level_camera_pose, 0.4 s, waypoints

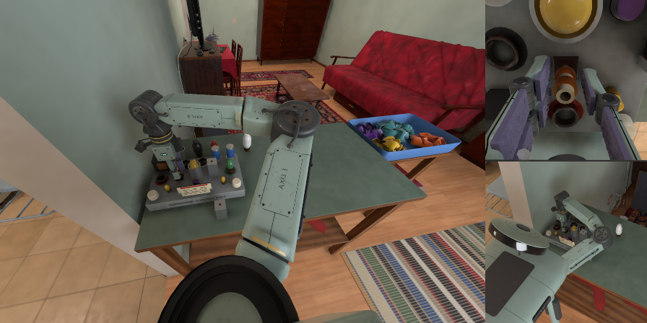R -239 444 390, 0 100 0, 19 0 -98, 31. Base. Camera 530, 0 71 70, 100 0 0
R440611347500600500519500402031 B500500500

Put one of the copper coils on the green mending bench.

R440611347500600500519500402013
